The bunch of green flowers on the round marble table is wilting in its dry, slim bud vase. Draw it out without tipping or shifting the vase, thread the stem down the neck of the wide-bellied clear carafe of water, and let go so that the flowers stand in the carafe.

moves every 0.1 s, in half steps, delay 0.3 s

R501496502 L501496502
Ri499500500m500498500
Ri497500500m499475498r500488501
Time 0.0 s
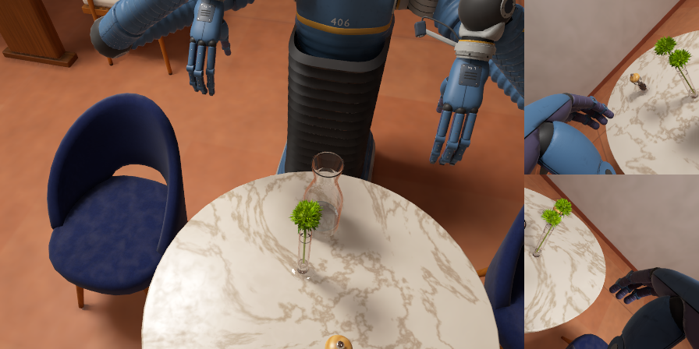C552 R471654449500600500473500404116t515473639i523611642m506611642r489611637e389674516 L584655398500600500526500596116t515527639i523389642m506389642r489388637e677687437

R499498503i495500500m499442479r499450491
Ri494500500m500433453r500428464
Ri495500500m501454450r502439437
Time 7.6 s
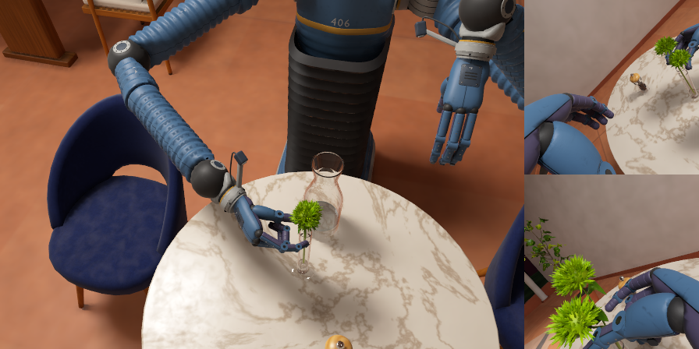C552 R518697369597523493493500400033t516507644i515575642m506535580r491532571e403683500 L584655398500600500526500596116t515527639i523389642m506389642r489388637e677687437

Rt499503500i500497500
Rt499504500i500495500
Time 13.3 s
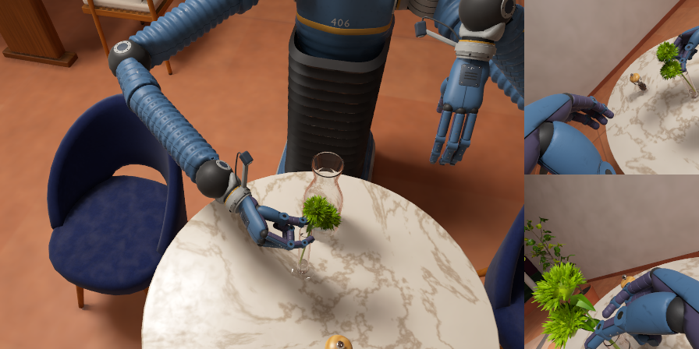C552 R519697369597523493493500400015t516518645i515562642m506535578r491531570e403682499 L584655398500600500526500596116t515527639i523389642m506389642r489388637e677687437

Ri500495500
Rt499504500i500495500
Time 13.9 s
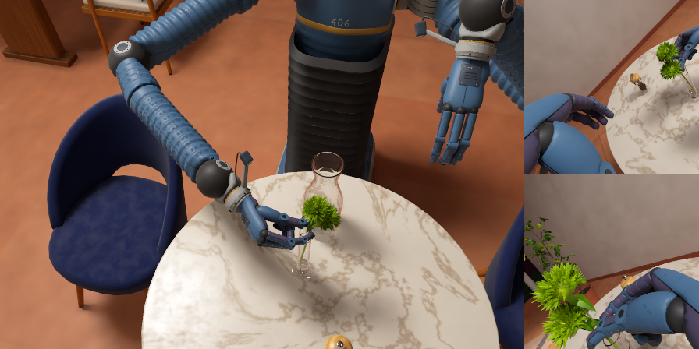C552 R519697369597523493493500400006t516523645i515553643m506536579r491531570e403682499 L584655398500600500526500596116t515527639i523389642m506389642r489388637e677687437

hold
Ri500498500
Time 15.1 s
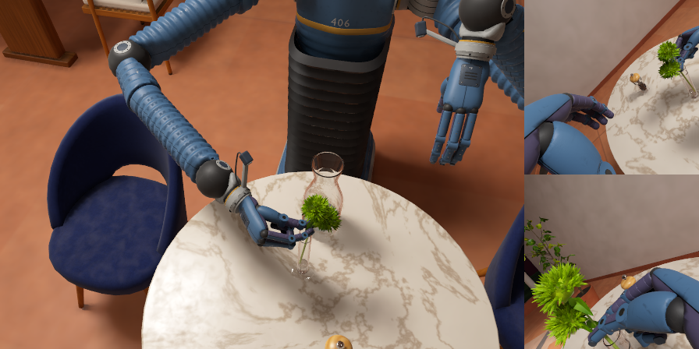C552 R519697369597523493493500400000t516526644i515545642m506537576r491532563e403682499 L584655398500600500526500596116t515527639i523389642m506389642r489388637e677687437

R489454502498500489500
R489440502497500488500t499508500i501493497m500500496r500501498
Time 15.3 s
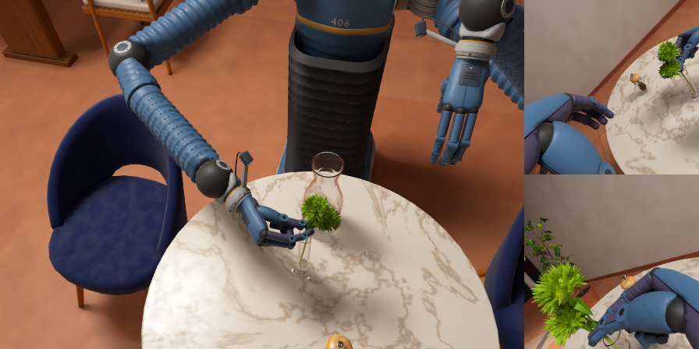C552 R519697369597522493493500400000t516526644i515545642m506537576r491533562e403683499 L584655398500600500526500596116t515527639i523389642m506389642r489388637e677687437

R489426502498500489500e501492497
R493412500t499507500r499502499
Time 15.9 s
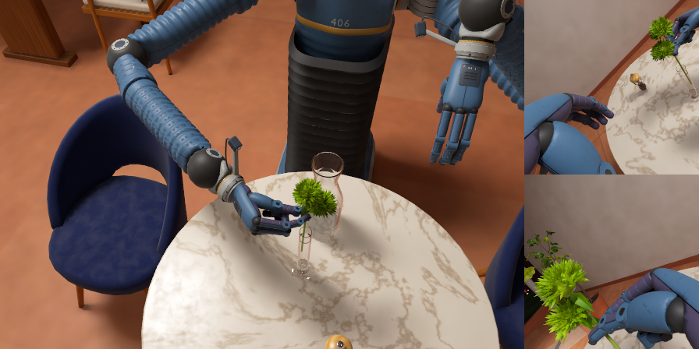C552 R517677368599514493493500400000t516528645i515545642m506537575r491535558e402676500 L584655398500600500526500596116t515527639i523389642m506389642r489388637e677687437

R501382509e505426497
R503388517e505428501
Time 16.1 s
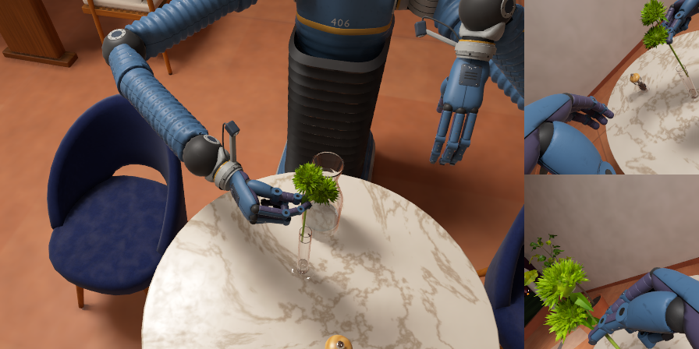C552 R517665368599514493493500400000t516528645i515545642m506537575r490536558e401667499 L584655398500600500526500596116t515527639i523389642m506389642r489388637e677687437

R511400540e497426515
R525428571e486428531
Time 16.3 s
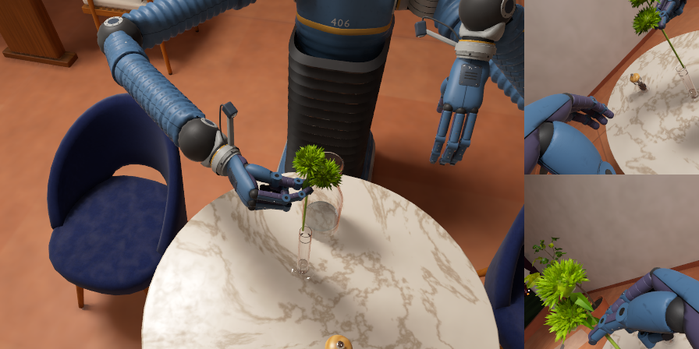C552 R517653368599514493493500400000t517528645i515544642m506537575r490536558e402658500 L584655398500600500526500596116t515527639i523389642m506389642r489388637e677687436

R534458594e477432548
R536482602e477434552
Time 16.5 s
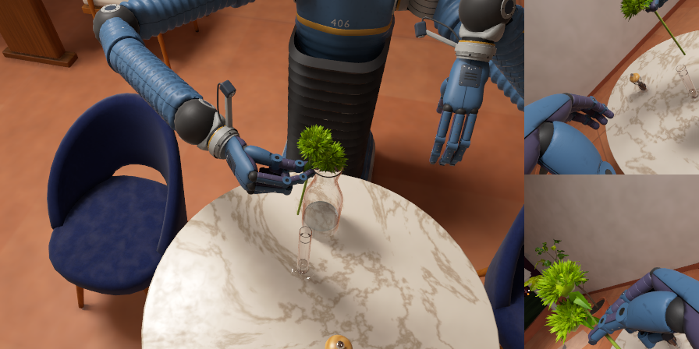C552 R517641370599514493493500400000t517528645i515544642m506537575r490536558e401649502 L584655398500600500526500596116t515527639i523389642m506389642r489388637e677686437

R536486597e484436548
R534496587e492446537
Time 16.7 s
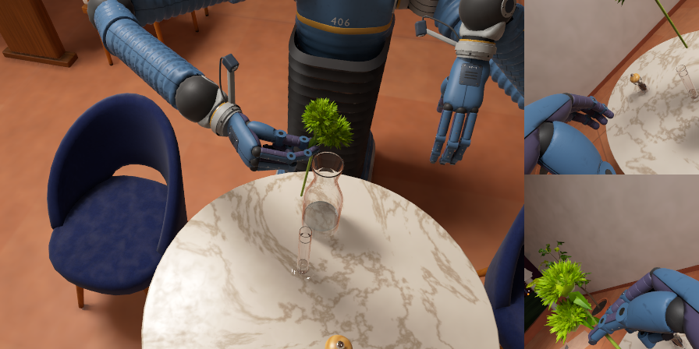C552 R520635379599514492492500400000t517528645i515544642m506537574r490536558e398640507 L584655398500600500526500596116t515527639i523389642m506389642r489388637e677687436

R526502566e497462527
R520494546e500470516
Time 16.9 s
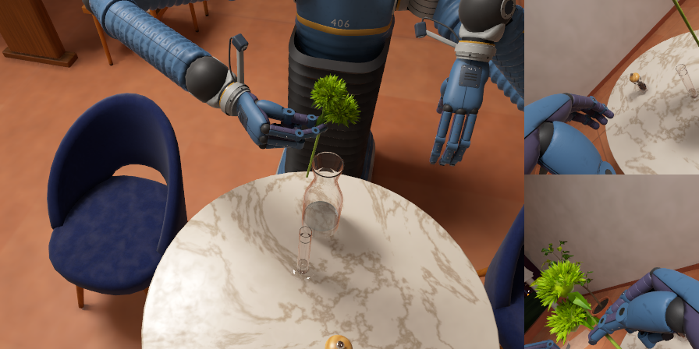C552 R524634389599513492492499400000t517528645i515544642m506537574r490536558e396631514 L584654398500600500526500596116t515527639i523389642m506389642r489388637e677686437

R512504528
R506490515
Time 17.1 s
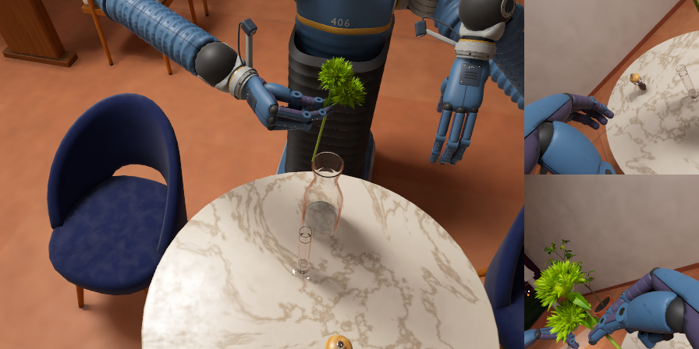C552 R528634398599513492492500400000t516528645i515544642m506537574r490536558e396625518 L584655398500600500526500596116t515527639i523389642m506389642r489388637e677686437

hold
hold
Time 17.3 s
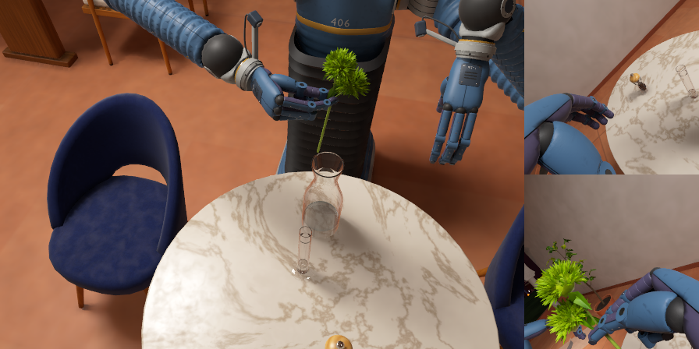C552 R529635402599514492492500400000t517528645i515544642m506537574r490536558e396622520 L584655398500600500526500596116t515527639i523389642m506389642r489388637e677686437

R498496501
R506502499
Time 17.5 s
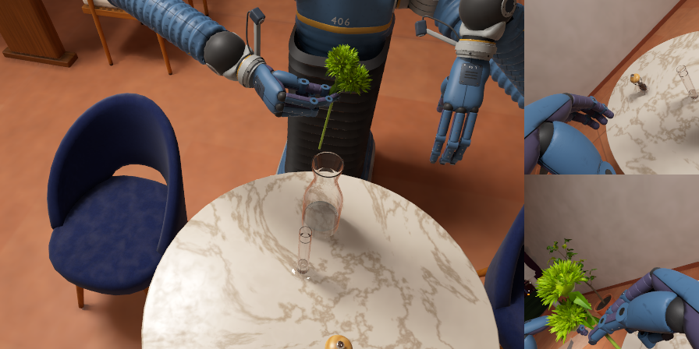C552 R530634403599514492492500400000t517528645i515544642m506537574r490536558e396622520 L584655398500600500527500596116t515527639i523389642m506389642r489388637e677686437

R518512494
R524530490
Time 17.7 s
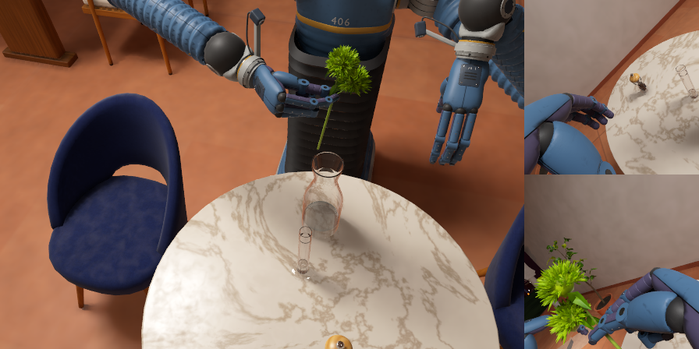C552 R530634403599514493493500400000t517528645i515544642m506537574r490536558e396622520 L584655398500600500526500596116t515527639i523389642m506389642r489388637e677686437

R523550489
R516566491
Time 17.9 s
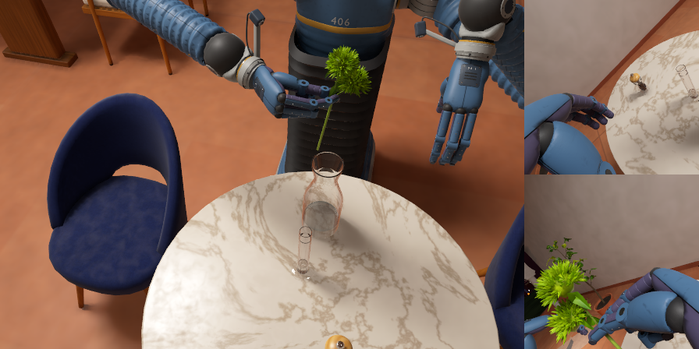C552 R531635402599514493493500400000t517528645i515544642m506537574r490536558e397622518 L584655398500600500526500596116t515527639i523389642m506389642r489388637e677686437

R507578496
R494584506499500498500
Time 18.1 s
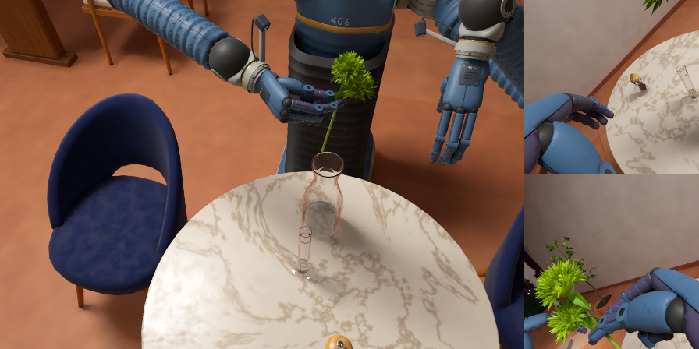C552 R533639401599514493493500400000t517528645i515544642m506537574r490536558e398623515 L584655398500600500526500596116t515527639i523389642m506389642r489388637e677686437

R481588511499500494500
R475586512498500489500
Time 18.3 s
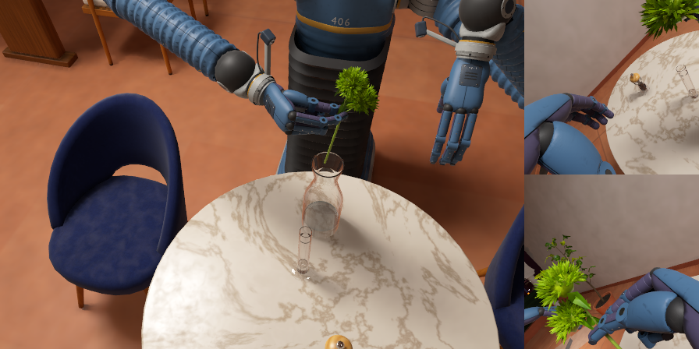C552 R535647399599514493493500400000t517528645i515544642m506537574r490536558e398628512 L584655398500600500526500596116t515527639i523389642m506389642r489388637e677686437

R473580513497500488500
R477570511498500489500
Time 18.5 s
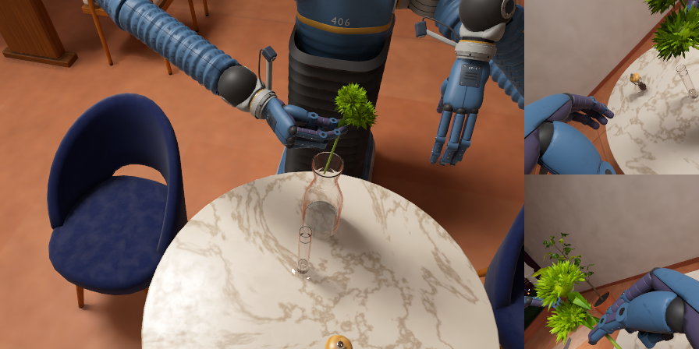C552 R534657400599513493493499400000t517528645i515544642m506537574r490536558e396637512 L584655398500600500526500596116t515527639i523389642m506389642r489388637e677686437

R483560507t498506500i501494498m500500496
R492546507
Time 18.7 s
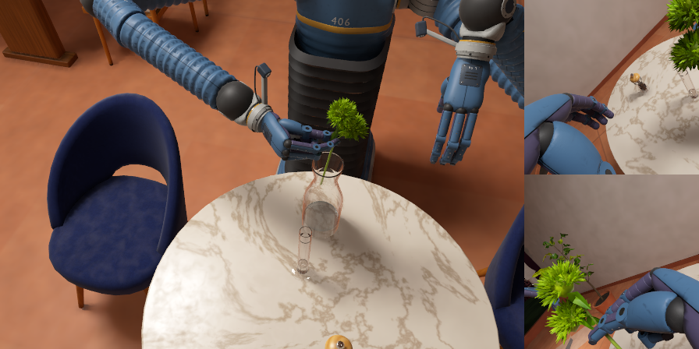C552 R531666401599509493493499400000t517528645i515544642m506537574r490536558e392652513 L584655398500600500526500596116t515527639i523389642m506389642r489388637e677686437

R499534505499500498500
R500520504
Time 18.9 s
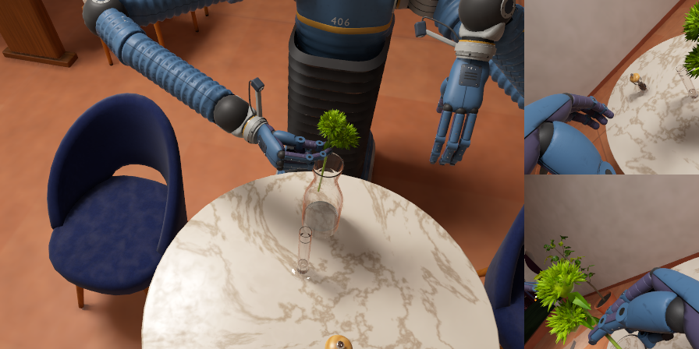C552 R529674402600506493493499400000t516528645i515544642m506537574r490536558e391663514 L584655398500600500526500596116t515527639i523389642m506389642r489388637e677686437

R502508503
Rm500500496
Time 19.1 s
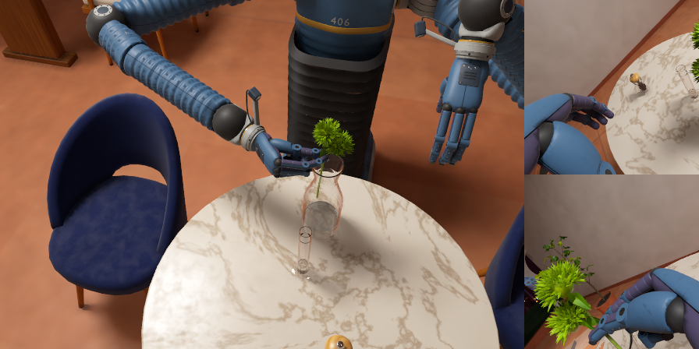C552 R528679402600506493493499400000t516528645i515544642m506538573r490536558e390668515 L584655398500600500526500596116t515527639i523389642m506389642r489388637e677686437

R502496503
hold
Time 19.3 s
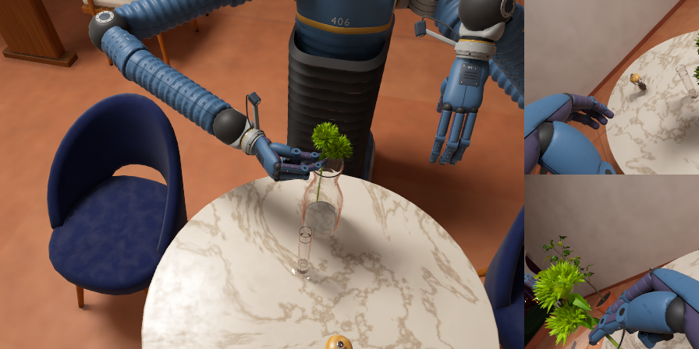C552 R528681402600505493493499400000t516528645i515544642m506538573r490536558e390670515 L584655398500600500526500596116t515527639i523389642m506389642r489388637e677686437

hold
Rm500500496
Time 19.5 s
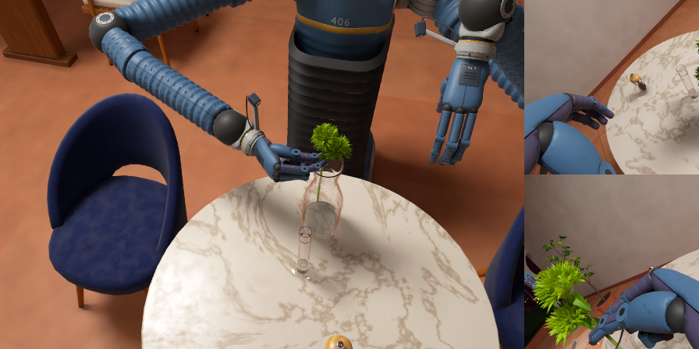C552 R528681402600505493493499400000t516528645i515544642m506538572r490536558e390670515 L584655398500600500526500596116t515527639i523389642m506389642r489388637e677686437

R502496503
hold
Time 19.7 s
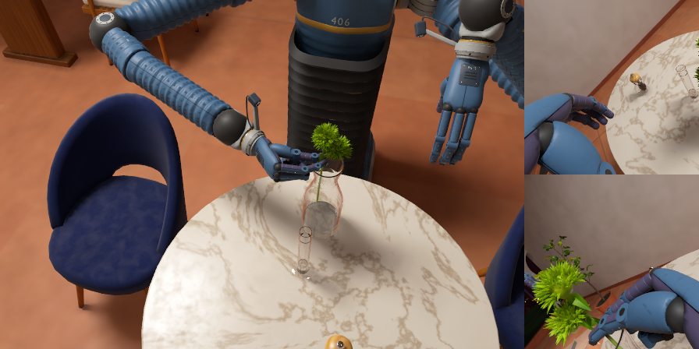C552 R528681402600505493493499400000t516528645i515544642m506538572r490536558e390670515 L584655398500600500526500596116t515527639i523389642m506389642r489388637e677686437

hold
hold
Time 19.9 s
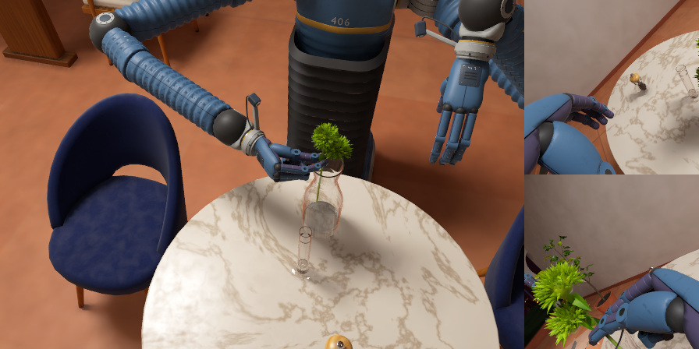C552 R528681402600505493493499400000t516528645i515544642m506538571r490536558e390670515 L584655398500600500526500596116t515527639i523389642m506389642r489388637e677686437

Rt499503500i500497499m500500499
Rt500500499i500499500m500499500
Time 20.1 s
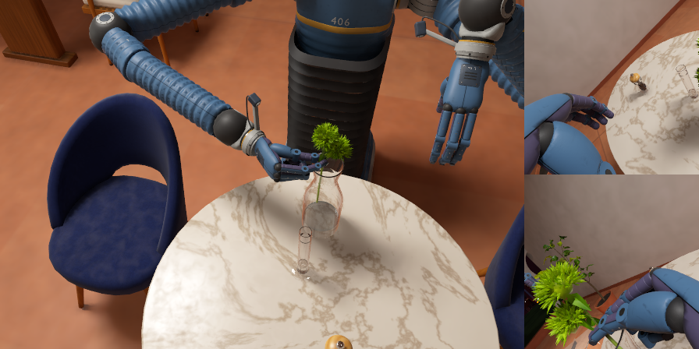C552 R528681402600505493493499400000t516528645i515544642m506538570r490536558e390670515 L584655398500600500526500596116t515527639i523389642m506389642r489388637e677686437

Rt500499500i500501500m500500499
Rm500500499
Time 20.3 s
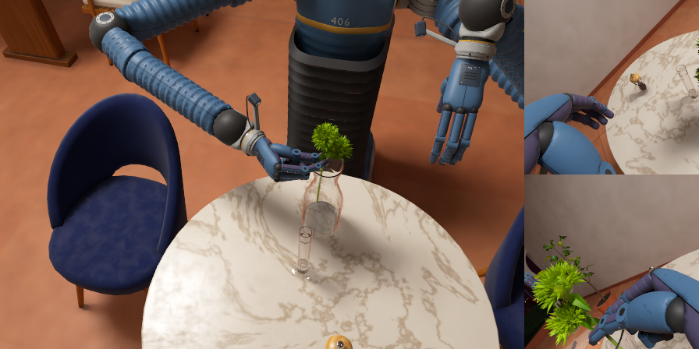C552 R528681402600505493493499400000t516528645i515544642m506538570r490536558e390670515 L584655398500600500526500596116t515527639i523389642m506389642r489388637e677686437

Rt499499500i500501499
Rt499499500i500502499
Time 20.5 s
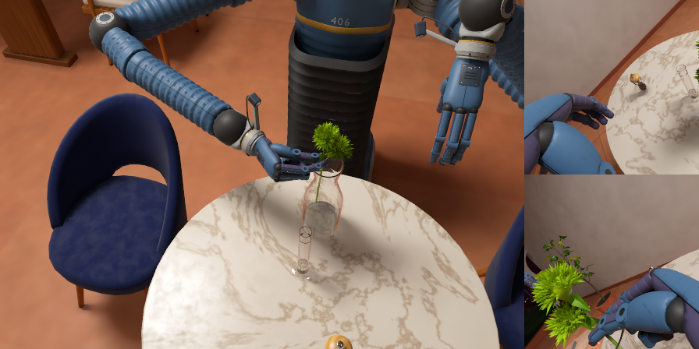C552 R528681402600505493493499400000t516527644i515545643m506538571r490536558e390670515 L584655398500600500526500596116t515527639i523389642m506389642r489388637e677686437

Rt499494501i500506500m500499500r500500501
Rt499489500i500514500m500500502r501498505
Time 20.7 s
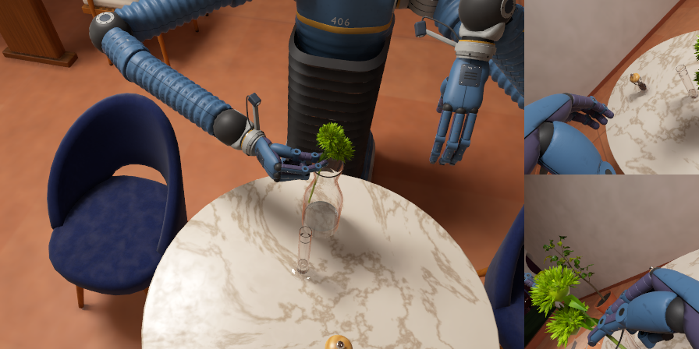C552 R528681402600505493493499400001t516526645i515546642m506538571r490536558e390670515 L584655398500600500526500596116t515527639i523389642m506389642r489388637e677686437

Rt499487499i500518500m500497505r501496508
Rt499488499i500516500m500498504r501496508
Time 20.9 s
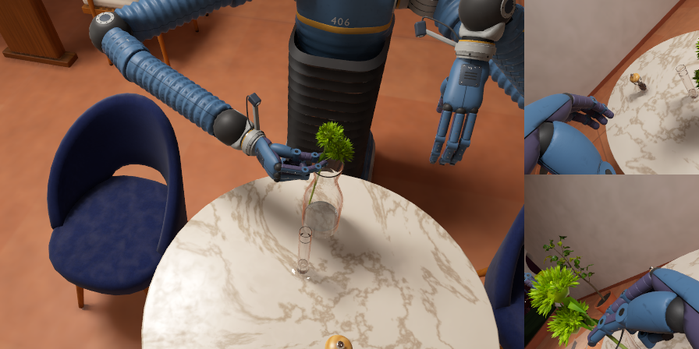C552 R528681402600505493493499400003t516525645i515547642m506538571r490536558e390670515 L584655398500600500526500596116t515527639i523389642m506389642r489388637e677686437

Rt499489499i500512500m500499503r500498506
Rt499489499i500510501m500500503r500500504
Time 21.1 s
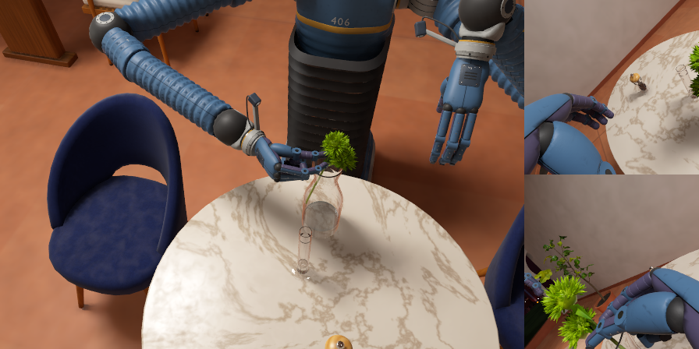C552 R528681402600505493493499400017t516516645i515559642m506537573r491533563e390670515 L584655398500600500526500596116t515527639i523389642m506389642r489388637e677686437

Rt499489498i500510500
Rt500491498i500509500m500500503
